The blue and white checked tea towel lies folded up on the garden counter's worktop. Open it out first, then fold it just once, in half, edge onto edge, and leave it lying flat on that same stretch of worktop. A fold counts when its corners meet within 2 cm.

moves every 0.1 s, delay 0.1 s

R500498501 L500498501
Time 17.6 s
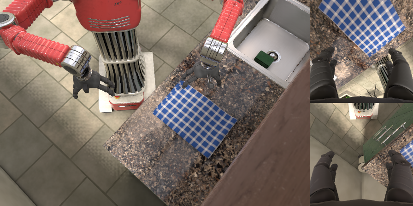C570 R442722344500600500600500508126t518426647i518574647m482574647r482426647e371675382 L552727358500600500400500491126t518574647i518426647m482426647r482574647e579680435

L498499501500502500500t500496500i500504500m500504500r500496500
L494499500500506500500t500493500i500507500m500507500r500492500
L488500499500511500500t500490500i500510500m500510500r500490500
L483500498500515500500t500490500i500510500m500510500r500490500
L480500497500518500500t500491500i500511500m500511500r500490500
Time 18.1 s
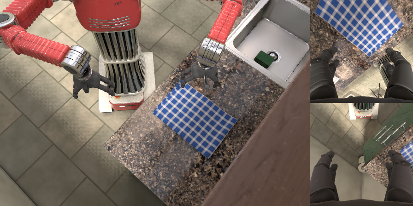C570 R442722344500600500600500508126t518426647i518574647m482574647r482426647e371675382 L549727358500600500400500502114t518565647i518435647m482435647r482565647e578680434

L480500497500518500500t500493500i500511500m500511500r500489500
L480501497500518500500t500495500i500511500m500511500r500489500
L480501497500518500500t500495500i500511500m500511500r500489500
R500499501 L480500497499519501500t500494500i500511500m500511500r500489500
L480500497499519501500t500493500i500511500m500511500r500489500
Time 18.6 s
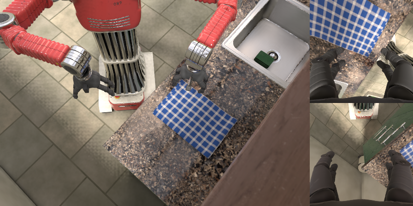C570 R442722344500600500600500508126t518426647i518574647m482574647r482426647e371675382 L537728355500600500407500537085t518553647i518453647m482453647r482547647e574679428

L481501498500518500500t500492500i500511500m500511500r500488500e493497492
L480500498500518500500t500491500i500511500m500511500r500489500e491495490
L482499498500516500500t500491500i500505500m500505500r500495500
L487500499500512500500t500491500i500505500m500505500r500496500
L493500499500507500500t500491500
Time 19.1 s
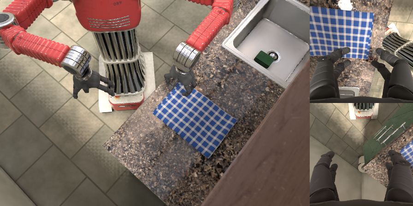C570 R442722344500600500600500508126t518426647i518574647m482574647r482426647e371675382 L528729354500600500422500562059t518540647i518465647m482465647r482535647e571678424

Lt500495500
L499498501t500499500
Lt500496499i500506499m500506499r500493499
Lt500498500i500500499m500500499r500499500
Lt500498500i500499500m500499500
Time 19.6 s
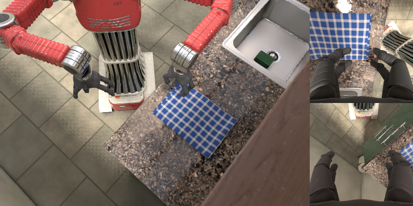C570 R442722344500600500600500508126t518426647i518574647m482574647r482426647e371675382 L528729354500600500423500564047t518533646i518470646m482470646r482530646e570678423

Lr500503500
L500497501
hold
hold
hold
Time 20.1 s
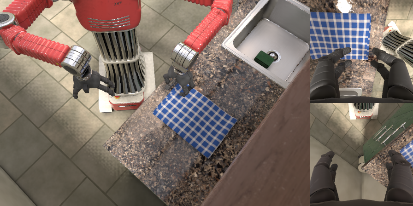C570 R442722344500600500600500508126t518426647i518574647m482574647r482426647e371675382 L528729354500600500423500564050t518533647i518467647m482467647r482533647e570678423

R500499501 L500499501
R500504501e500519494 L500504501e503516497
R500512501e500540489 L500512501e505534494
R500522500e501553486 L500522500e505546492
R500527499e503554487 L500527500e504549491
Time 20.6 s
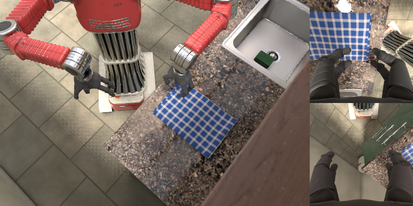C570 R442725344500600500600500508126t518426647i518574647m482574647r482426647e371683380 L528733354500600500423500564050t518533647i518467647m482467647r482533647e571684422

R500530501e503555488 L500530501e504551491
R500527501e503549490 L500527502e504546492
R500522501e503539492 L500521501e502537494
R500520501e504537493 L500520501500501500500e502535493
R499516502e503531493 L500516501e501530494
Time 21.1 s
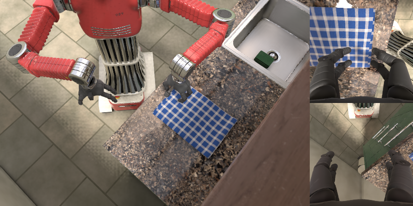C570 R442741343500600500600500508126t518426647i518574647m482574647r482426647e372712373 L528748354500600500423500564050t518533647i518467647m482467647r482533647e574711418

R500516502e503530494 L500517501e501533493
R500515502e502525494 L500514502e500534493
R500509502e502517495 L499509502e499531492
Le498517494
R500497502
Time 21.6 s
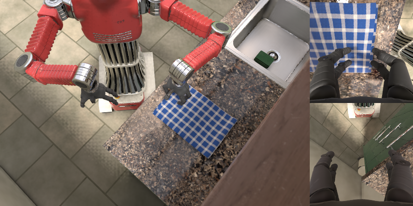C570 R442747343500600500600500508126t518426647i518574647m482574647r482426647e373722371 L528754354500600500424500565050t518533647i518467647m482467647r482533647e574724415

hold
hold
L500500500
L500503501
L501512504e505501506
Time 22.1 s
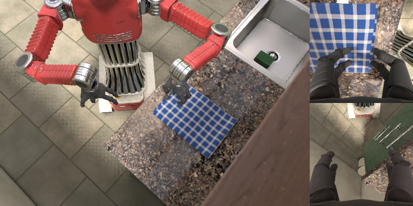C570 R442747344500600500600500508126t518426647i518574647m482574647r482426647e373722371 L528754354500600500424500565050t518533647i518467647m482467647r482533647e574726414

L502518504499499500500e507499509
L502517503e506498508
L501510502e503499504
Le503500504
hold
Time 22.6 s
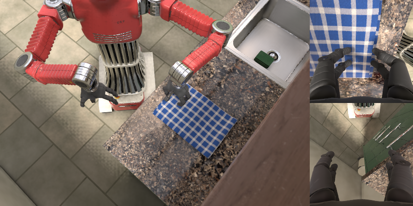C570 R442747344500600500600500508126t518426647i518574647m482574647r482426647e373722371 L528761355500600500423500564050t518533647i518467647m482467647r482533647e576725417

hold
hold
L500500501
L500502501
L500504501
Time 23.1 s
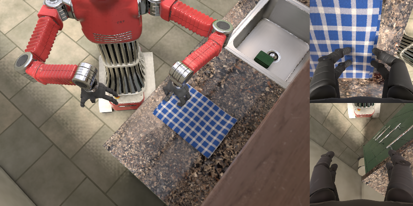C570 R442747344500600500600500508126t518426647i518574647m482574647r482426647e373722371 L528762355500600500423500564050t518533647i518467647m482467647r482533647e576726418

L500505501
L500505501
L500505501
L500504501
L500498501
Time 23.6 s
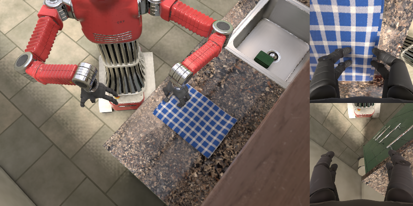C570 R442747344500600500600500508126t518426647i518574647m482574647r482426647e373722371 L528764355500600499423501564050t518533647i518467647m482467647r482533646e577727418

hold
hold
hold
L500499501
hold
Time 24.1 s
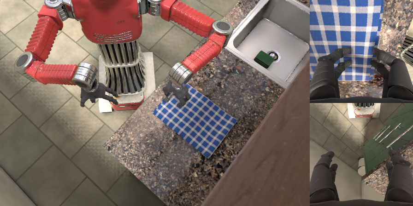C570 R442747344500600500600500508126t518426647i518574647m482574647r482426647e373722371 L528764355500600499423500564050t518533647i518467647m482467647r482533646e576727418

hold
L498500500500499500500
L495500498500496500500
L491501495500493500500
L487501493500490500500
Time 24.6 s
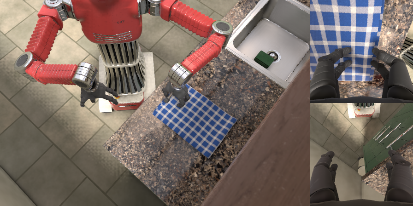C570 R442747344500600500600500508126t518426647i518574647m482574647r482426647e373722371 L527764354500600499420500560050t518533647i518467647m482467647r482533646e575727417

L484501491500487500500
L481501489501484500500
L478501488501482500500m500501500
L477501487500481500500
L477501487499482500500
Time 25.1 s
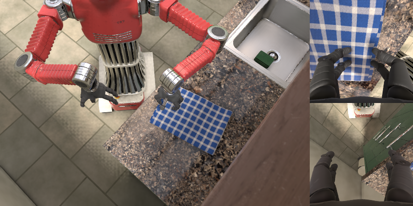C570 R442747344500600500600500508126t518426647i518574647m482574647r482426647e373722371 L517764348500600500407500536050t518533647i518467647m482466647r482533646e569726408

L477501487500482500500
L477501487500481501500
L478501487500481501500m500502500
L480501486500481500500
L482501485500482500500
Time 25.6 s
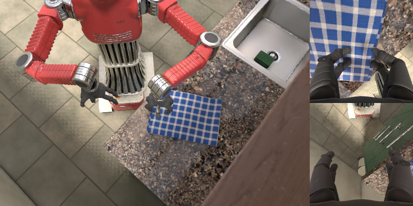C570 R442747344500600500600500508126t518426647i518574647m482574647r482426647e373722371 L507764341501600500400501504050t518533647i518467647m482466647r482533646e559725400

L486501485500482501500t500500499m500503500
L488501484500481501500
L490501483500481500500
L491501482499482500500
L492501482499482501500t500500501
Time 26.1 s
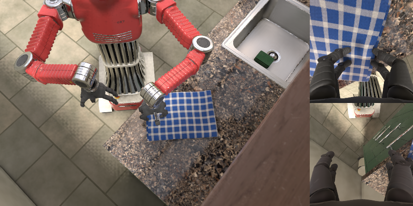C570 R442747344500600500600500508126t518426647i518574647m482574647r482426647e373722371 L501765332501600501404501472050t518533646i518467646m482467647r482533646e551724394

L492501483500481501500i500501500
L491501483500481501500
L491501482499481500500
L492501482499482500500
L492501482499482500500m500503500
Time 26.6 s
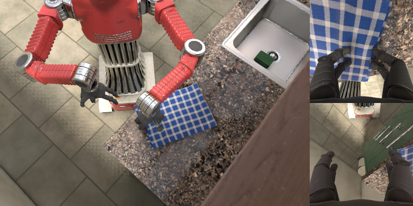C570 R442747344500600500600500508126t518426647i518574647m482574647r482426647e373722371 L497764323500600501418501442049t518533647i518467646m482467647r482533646e542723389

L492501483500483500500i500500501
L493501486500485500500
L494501489499488501500
L496501492499491501500
L497501495499495500500
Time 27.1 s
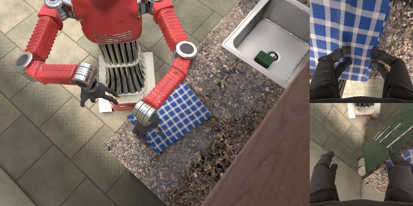C570 R442747344500600500600500508126t518426647i518574647m482574647r482426647e373722371 L495764317500600501433501426050t518533647i518467647m482468647r482533646e535722386

hold
Lm500502499
hold
Lm500501499
Lt500498500i500502500m500502500r500499500
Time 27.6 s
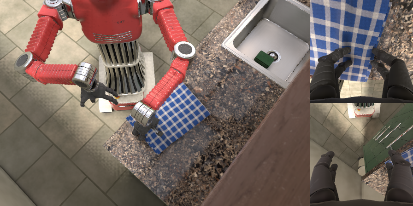C570 R442747344500600500600500508126t518426647i518574647m482574647r482426647e373722371 L494764316501600501435501424050t518533647i518467647m482469646r482533646e533722386

Lt500495500i500506500m500504501r500495500
L500500500t500495500
Lt500495500m500504500r500495500
Lt500495500i500505500m500505500r500495500
L500499501t500495500i500505500m500505500r500495500
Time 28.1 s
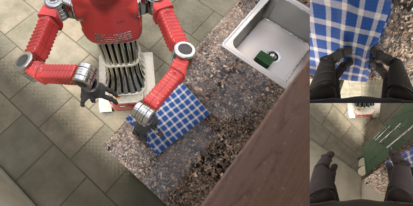C570 R442747344500600500600500508126t518426647i518574647m482574647r482426647e373722371 L494764316501600501435501424040t518527647i518471647m482472647r482528646e533722386

Lt500495500i500505500m500505500r500495500
Lt500494500i500506500m500505500r500495500
L500500500t500494500i500506500m500506500r500495500
Lt500494500i500506500r500495500
Lt500494500i500506500m500506500r500495500
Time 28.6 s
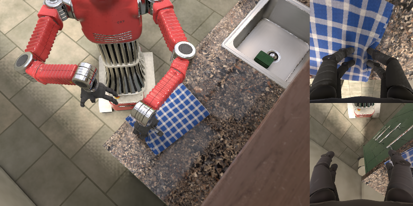C570 R442747344500600500600500508126t518426647i518574647m482574647r482426647e373722371 L494764316500600501435501424027t518519647i518476647m482477647r482521646e533722386

L500499501t500494500i500506500m500506500r500495500
Lt500494500i500506500m500506500r500495500
Lt500494499i500506499m500506499r500495500
L500500500t500494499i500507499m500506499r500495500
Lt500494499i500506499m500506499r500495500
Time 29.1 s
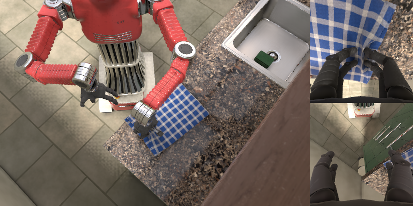C570 R442747344500600500600500508126t518426647i518574647m482574647r482426647e373722371 L494764316500600500435501424011t518511647i518484647m482485647r482514647e533722386

Lt500495500i500505500m500505500r500495500
L500499501t500495500i500505500m500505500r500495500
Lt500495500i500505500m500505500r500495500
Lt500499499i500507499m500506499r500494499
Li500508499m500507499r500494499
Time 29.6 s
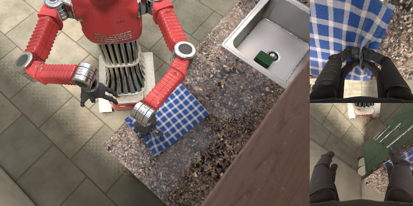C570 R442747344500600500600500508126t518426647i518574647m482574647r482426647e373722371 L494764316500600500435500424005t518508648i518487648m482488648r482509647e533722386

Li500503499m500508499r500493499
Lm500503499r500493499
L500500501t500493497i500511495m500511495r500490495
Lt500484492i500524488m500524487r500477487
L500499501t500476487i500535479m500536478r500467478
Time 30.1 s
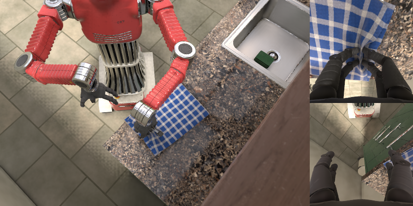C570 R442747344500600500600500508126t518426647i518574647m482574647r482426647e373722371 L494764316500600500435501424003t518508647i518489647m482488648r482507647e533722386

Lt500475486i500537477m500537476r500466477
hold
Lt500476486m500536477
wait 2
L501492501501502499500
L502483502503505497500
L503472503505509495500
